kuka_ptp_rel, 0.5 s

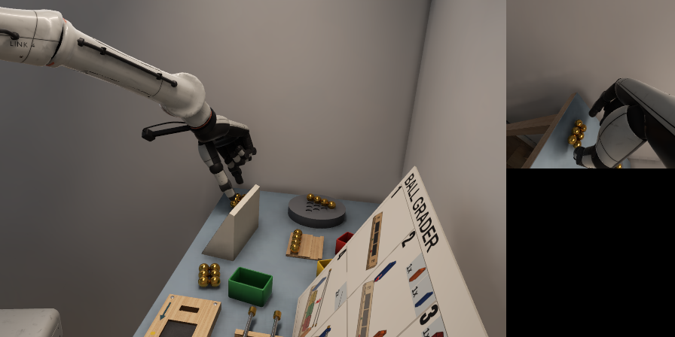R joints -45 12 104 -1 25 -49, 525 466 54, 39 -9 -91, 24 97 1, 46, tips 21 20 177, 22 112 178, 9 62 105, -14 57 94, -30 56 85. Torso joints 312. Base. Camera 491 -522 484, 7 93 -37, 100 -7 3

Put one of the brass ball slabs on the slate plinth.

PTP_REL {A1 -0.05, A2 0.36, A3 0.89, A4 -0.08, A5 -1.52, A6 0.59}
GRIP(45.8)
